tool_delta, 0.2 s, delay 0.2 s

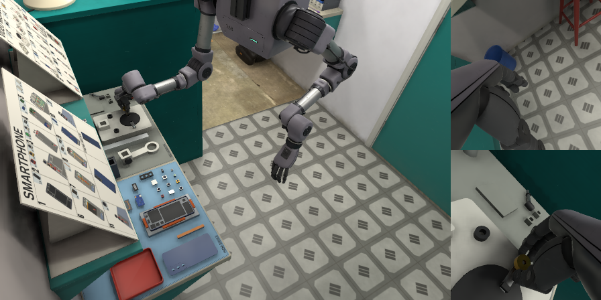R -412 961 1133, 1 100 0, -69 1 72, 22, tips 15 28 125, 22 66 125, 5 65 125, -12 42 56, -28 39 51. L 301 1032 867, 31 94 16, 73 -34 60, 96, tips 15 12 123, 26 -105 124, 5 -106 125, -16 -106 122, -40 -102 103. Base. Camera 1857, 4 73 68, 100 -5 0

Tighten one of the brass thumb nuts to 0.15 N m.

R500501499500500400510t500495500i500505500m500506500r500498507l500499504 L500499500500500500500 B500500500
